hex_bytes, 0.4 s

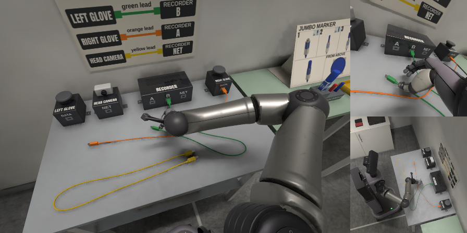R -51 505 393, -43 89 15, 32 0 95, 23, tips 12 21 104, 20 57 105, 6 58 105, -8 34 56. Base. Head -26 50. Camera 570, 0 76 65, 100 0 0

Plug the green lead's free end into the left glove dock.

8248289D2800800800B64800800800800800800800800800800800800800800800800800
